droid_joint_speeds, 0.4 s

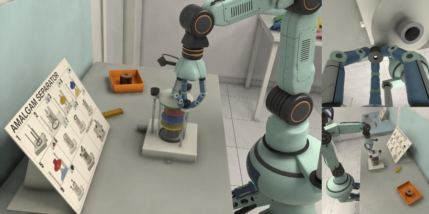R joints -20 -7 103 -4 73 164, 347 117 207, 0 0 -100, -80 -60 0, 23, tips 0 -20 145, 17 9 146, -16 9 146. Torso joints 155. Base. Camera 488 968 685, -6 -86 -51, -100 3 7

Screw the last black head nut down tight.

[0.00, 0.00, -0.01, 0.00, 0.01, -1.17, 0.77, 0.000, -0.036, 0.009, 0.041, 0.022, 0.014, -0.039, 0.021, 0.014, 0.000, 0.000, 0.000, 0.000]
